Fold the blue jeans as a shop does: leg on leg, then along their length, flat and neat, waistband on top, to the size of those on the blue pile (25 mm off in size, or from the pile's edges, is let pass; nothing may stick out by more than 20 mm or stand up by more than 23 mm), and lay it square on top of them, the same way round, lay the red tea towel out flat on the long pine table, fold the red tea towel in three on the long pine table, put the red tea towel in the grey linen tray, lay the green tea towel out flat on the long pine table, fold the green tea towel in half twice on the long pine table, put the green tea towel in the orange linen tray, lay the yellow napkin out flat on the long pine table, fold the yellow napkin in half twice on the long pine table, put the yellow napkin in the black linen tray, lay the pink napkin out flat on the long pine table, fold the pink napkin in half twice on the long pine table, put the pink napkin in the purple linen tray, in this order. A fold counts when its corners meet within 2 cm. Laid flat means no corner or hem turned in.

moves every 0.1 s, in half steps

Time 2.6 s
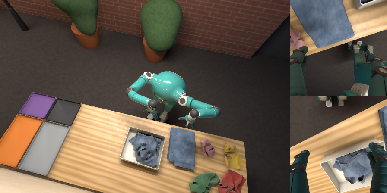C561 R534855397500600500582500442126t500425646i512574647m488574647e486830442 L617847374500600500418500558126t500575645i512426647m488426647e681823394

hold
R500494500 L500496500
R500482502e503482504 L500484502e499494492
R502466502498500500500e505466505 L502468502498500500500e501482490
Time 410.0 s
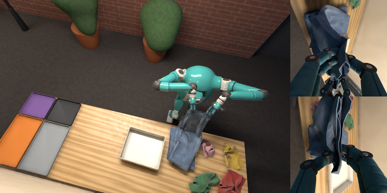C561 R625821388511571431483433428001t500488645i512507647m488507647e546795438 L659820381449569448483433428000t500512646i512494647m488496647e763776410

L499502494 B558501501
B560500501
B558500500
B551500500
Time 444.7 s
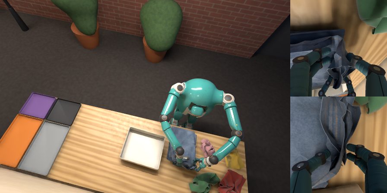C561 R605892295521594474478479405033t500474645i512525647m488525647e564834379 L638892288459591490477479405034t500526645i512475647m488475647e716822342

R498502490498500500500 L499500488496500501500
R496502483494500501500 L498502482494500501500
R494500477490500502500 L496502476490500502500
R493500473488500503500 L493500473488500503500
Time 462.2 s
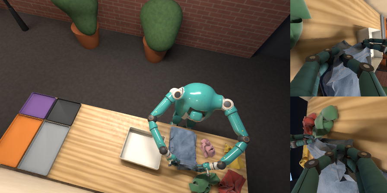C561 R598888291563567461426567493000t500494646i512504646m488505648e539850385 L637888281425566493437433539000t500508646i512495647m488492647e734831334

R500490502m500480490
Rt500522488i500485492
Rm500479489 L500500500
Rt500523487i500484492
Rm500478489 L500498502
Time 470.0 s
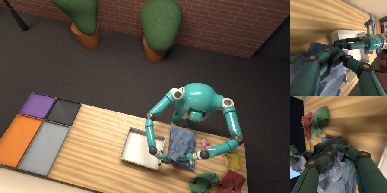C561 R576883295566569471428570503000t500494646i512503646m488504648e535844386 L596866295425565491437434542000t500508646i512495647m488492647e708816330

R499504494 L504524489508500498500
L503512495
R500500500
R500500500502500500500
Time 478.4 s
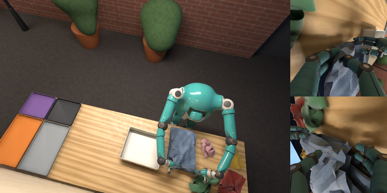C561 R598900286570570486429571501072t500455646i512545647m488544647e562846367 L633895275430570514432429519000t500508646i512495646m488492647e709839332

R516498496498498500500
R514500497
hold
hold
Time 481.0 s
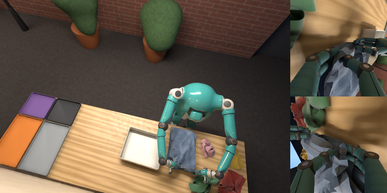C561 R601900285570570486429570500018t500484646i512516647m488522647e563847367 L633895275430570514432429519000t500508646i512495646m488492647e709839332

Rt500505500i500494500m500495500
Rt500506500i500494500m500494500
Rt500506500i500493500m500494500
Rt500506499i500493499m500494499
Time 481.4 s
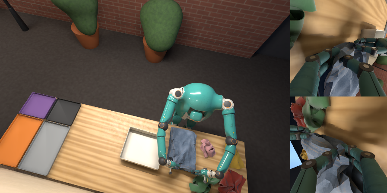C561 R601900285570570486429570500007t500490646i512509647m488518647e563847367 L633895275430570514432429519000t500508646i512495646m488492647e709839332

Rt500506499i500493499m500493499
Rt500506499i500493499m500493499
Rt500506500
Rt500501500m500494500
Ri500496498m500494499
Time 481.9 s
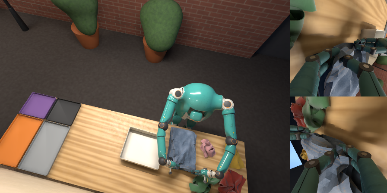C561 R601900285570570486429570500000t500492647i512506649m488512648e563847367 L633895275430570514432429519000t500508646i512495646m488492647e709839332

Rt500501498m500493499
Ri500497498m500492499
hold
Rm500492499
Ri500497499m500496498
Rt500514494i500490496m500489495
Rt500523488i500483492m500482491
Rt500529483i500478488m500477488
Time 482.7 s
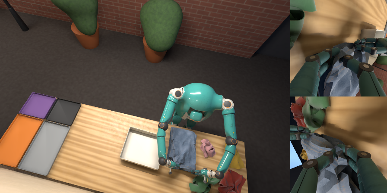C561 R601900285570570486429570500000t500492646i512503647m488508647e563847367 L633895275430570514432429519000t500508646i512495646m488492647e709839332

hold
hold
hold
Rt500526484
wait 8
R500494502 L500496502
R499486504498502500500 L501492504498500500500
R497476507 L501484506496500501500
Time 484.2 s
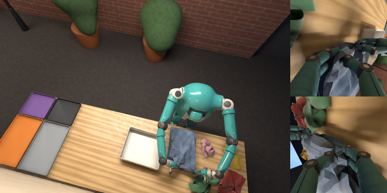C561 R601899286570570486429570499000t500492646i512503647m488507647e561847368 L633894276430570514432429519000t500508646i512495646m488492647e711838332

R494470508498504500500 L501480506496500501500
R496466509498506499500 L503474505496500501500
R496466509498506499500 L503474505496500501500e526478498
R496466509498504500500 L504474507496500501500e527478500
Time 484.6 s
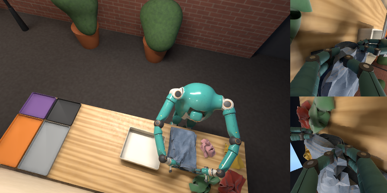C561 R600892287569570482429570501000t500492646i512503647m488507647e553846372 L634889277430570511433429521000t500508646i512495646m488492647e716835331

R498468509498504500500 L504476507496500501500
R497476505 L503480505496500501500
R497484503 L501486504
R498490500
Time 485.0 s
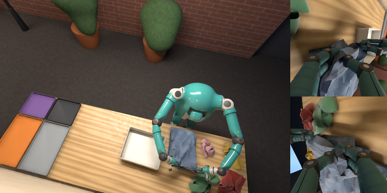C561 R599886289568570480429570502000t500492646i512503647m488507647e549844374 L635885278430570509433430523000t500508646i512495646m488492647e721832331

R500496500 L500498502
R500500500498502500500
hold
R498500500500500500500
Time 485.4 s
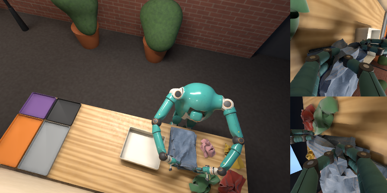C561 R599886288568570479429570502000t500492646i512503647m488507647e548844375 L635885278430570509433430523000t500508646i512495646m488492647e721832331

hold
hold
R504504499500500498500 L501504498
R505508497499500496500 L503508495502500500500
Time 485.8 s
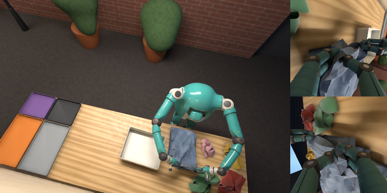C561 R599886288569570479429570501000t500492646i512503647m488507647e548845375 L635885278430570509433430523000t500508646i512495646m488492647e721832331

R508514492499498494500 L507516494504500499500
R511516487498496492500 L511520493504500499500
R514520489498498490500 L513524493504500499500
R514520490496498491500 L512524491504500499500
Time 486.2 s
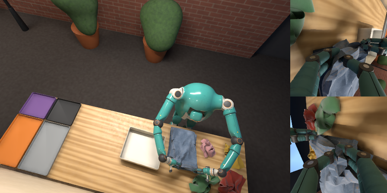C561 R602890286573565480433574499000t500492646i512503647m488507647e553847373 L637889277430570511432429521000t500508646i512495646m488492647e719835331

R512522491496498491500 L512522491504500499500
R512522491498498490500 L512520491506500499500
R510518491499498494500 L511516493
R507512494499500496500 L505512495502500500500
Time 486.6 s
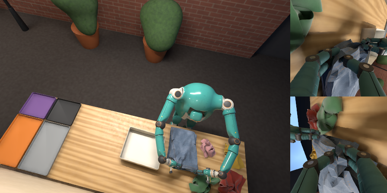C561 R604894284577560480438578497000t500492646i512503647m488507647e558850371 L639894275430570514432429519000t500508646i512495646m488492647e715837332

R506504499 L503504497
R500504500500500500500
hold
hold
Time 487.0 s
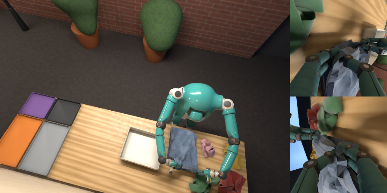C561 R605895284578560479439579497000t500492646i512503647m488507647e559850370 L640894275430570514432429519000t500508646i512495646m488492647e714838332

R500498500i500480489m500479489
R496498501t500511493i500495496m500493496 L500500500
R492496502t500480501i500522502m500521501
R490496502t500463501i500538501m500536501
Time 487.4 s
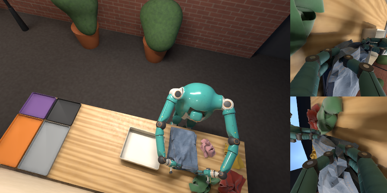C561 R604894284578560479438579496000t500491645i512506646m488510647e559850370 L640894275430570514432429519000t500508646i512495646m488492647e714838332

R490494502t500455500i500547500m500543499
R490494502t500470498i500532498m500528498
R490492502t500486498m500515498
R490494502m500505499
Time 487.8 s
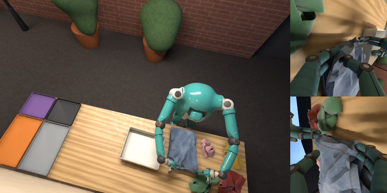C561 R602893285578560479438579496084t500449645i512549647m488549647e557849371 L640894275430570514432429519000t500508646i512495646m488492647e714838332

R492494502
R494496501
hold
L500500500
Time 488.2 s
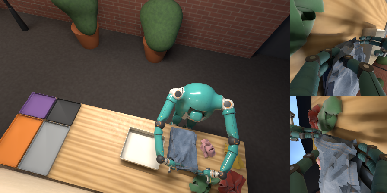C561 R600892285578560479439579497086t500448645i512551646m488551646e556849371 L640894275430570514432429519000t500508646i512495646m488492647e714838332

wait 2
R500502500
R502506500
R502510500
R500510500
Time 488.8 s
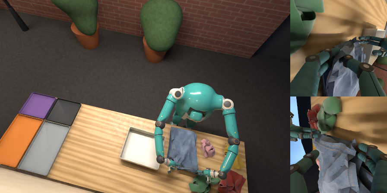C561 R601894285578560479439579497086t500448645i512551646m488551646e557849371 L640894275430570514432429519000t500508646i512495646m488492647e714838332

R500510500
R500512500
R500512500
R500512500
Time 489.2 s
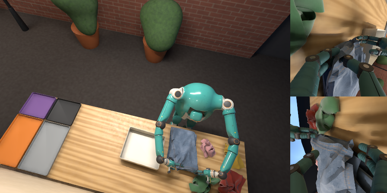C561 R601896285578560479439579497086t500448645i512551646m488551646e558850371 L640894275430570514432429519000t500508646i512495646m488492647e714838332

R500510500
R500510502
R500512500
R500512500
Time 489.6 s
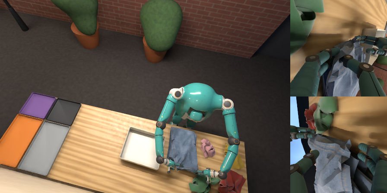C561 R601899285578560479439579497086t500448645i512551646m488551646e559851371 L640894275430570514432429519000t500508646i512495646m488492647e714838332

R500510500
R500512500
R502512500
R502510500
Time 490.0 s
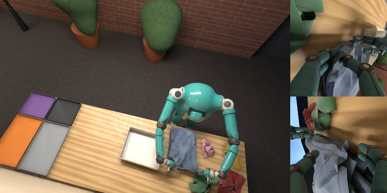C561 R601901285578560479439579496086t500448645i512551646m488551646e560852370 L640894275430570514432429519000t500508646i512495646m488492647e714838332

R500510500
R500510500
R500510500
R502508500
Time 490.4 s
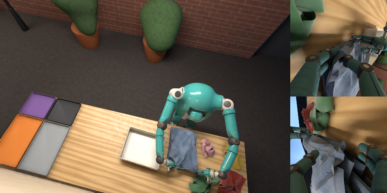C561 R601903285578560479439579497086t500448645i512551646m488551646e562852370 L640894275430570514432429519000t500508646i512495646m488492647e714838332

hold
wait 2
R502500500
R506502499
R510502498
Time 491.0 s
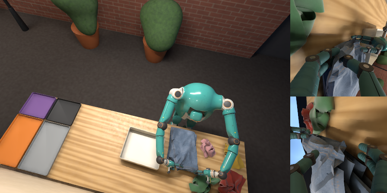C561 R602903285578560479439579496086t500448645i512551646m488551646e562852370 L640894275430570514432429519000t500508646i512495646m488492647e714838332

R510500498
R510498498
R510498500
R510498500
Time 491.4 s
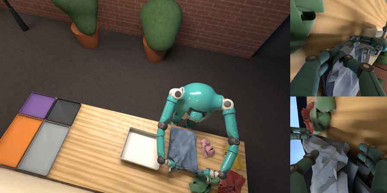C561 R604903284578560479439579496086t500448645i512551646m488551646e563852369 L640894275430570514432429519000t500508646i512495646m488492647e714838332

R510500500
R512500499
R510500498
R510500498
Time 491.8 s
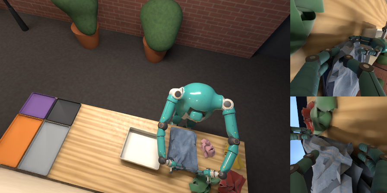C561 R606903284578560479438579496086t500448645i512551646m488551646e564853369 L640894275430570514432429519000t500508646i512495646m488492647e714838332

R512500497
R512500497
R509500496
R509500496
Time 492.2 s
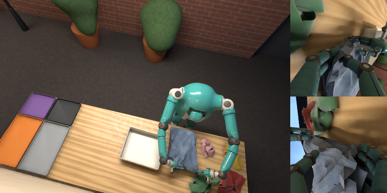C561 R608903283578560479438579497086t500448645i512551646m488551646e565852369 L640894275430570514432429519000t500508646i512495646m488492647e714838332

R512500497
R512500497
R512500497
R512498497
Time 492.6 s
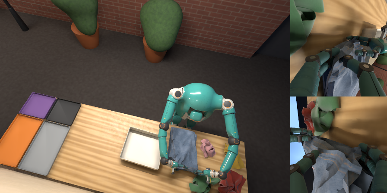C561 R611903283578560479439579497086t500448645i512551646m488551646e567852368 L640894275430570514432429519000t500508646i512495646m488492647e714838332

R508498498
hold
hold
R502500500t500505500i500498500m500498500
R504500499t500508500i500495500m500495500
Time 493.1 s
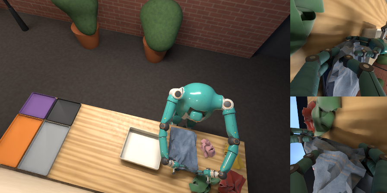C561 R612903283578560479438579497085t500449645i512551646m488551646e567852368 L640894275430570514432429519000t500508646i512495646m488492647e714838332

R506500499i500495500m500494500
R507500496t500503500i500495500m500495500
R505500497i500495500m500495500
R503498497i500495500m500495500
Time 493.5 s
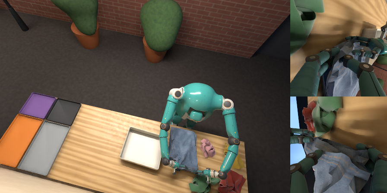C561 R613903282578560479439579496073t500455645i512545646m488545646e568852367 L640894275430570514432429519000t500508646i512495646m488492647e714838332

Rt500501500i500495500m500495500
R500500500t500504500i500495500m500495500
R498500500t500505500i500495500m500495500
R496500501t500505500i500495500m500495500
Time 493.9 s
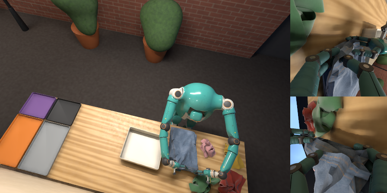C561 R613903282578560479438579496065t500457645i512540646m488539646e569852367 L640894275430570514432429519000t500508646i512495646m488492647e714838332

Rt500505500i500495500m500495500
R498498500t500505500i500495500m500495500
R498498500t500505500i500495500m500495500
R498498500t500505500i500495500m500495500
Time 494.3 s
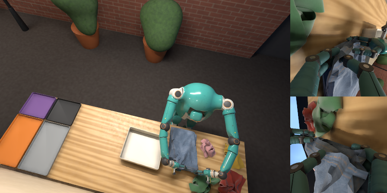C561 R613903282578560479438579496054t500463645i512535647m488534647e568852367 L640894275430570514432429519000t500508646i512495646m488492647e714838332

R496498501t500505500i500495500m500495500
Rt500505500i500495500m500495500
R496498499t500505500i500495500m500495500
Rt500505500i500495500m500495500
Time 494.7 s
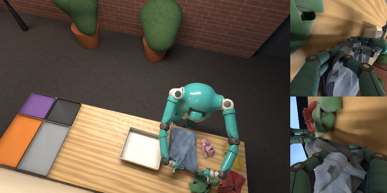C561 R612902282578560479438579497043t500469645i512530647m488529647e568852367 L640894275430570514432429519000t500508646i512495646m488492647e714838332

R498498500t500505500i500495500m500495500
R499498502t500505500i500495500m500495500
R497498503t500505500i500495500m500495500
Rt500505500i500495500m500495500
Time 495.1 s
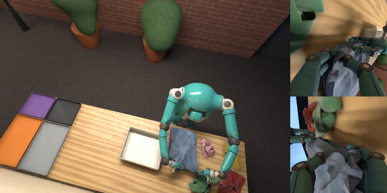C561 R611902282578560479438579496033t500475645i512525647m488524647e567852367 L640894275430570514432429519000t500508646i512495646m488492647e714838332

R498500500t500505500i500495500m500495500
R498498500t500504500i500495500m500494500
R498496500t500504500i500495500m500494500
R496496501t500505500i500495500m500494499
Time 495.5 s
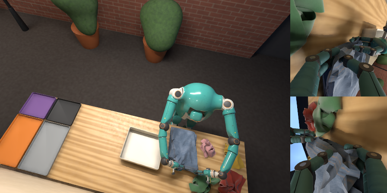C561 R611902282578560479438579496022t500480645i512519647m488519647e566852368 L640894275430570514432429519000t500508646i512495646m488492647e714838332

R496496499i500495500m500493499
Rt500505500i500494500m500494499
R500498500t500505500i500494500m500494500
R499498502t500505500i500494500m500495500
